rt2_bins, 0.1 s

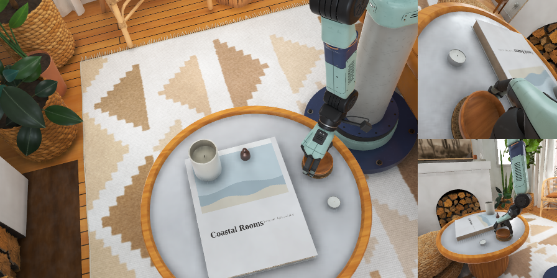R 341 314 414, 0 0 -100, 77 64 0, 84, tips 16 -3 124, 24 97 125, 6 96 125, -10 43 56, -22 42 51. Camera 661 868 1581, 0 -53 -85, -97 21 -13

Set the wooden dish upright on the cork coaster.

0 128 128 128 128 128 128 70 128 123 127 128 131 128 128 130 128 128 128 128 128 128 128
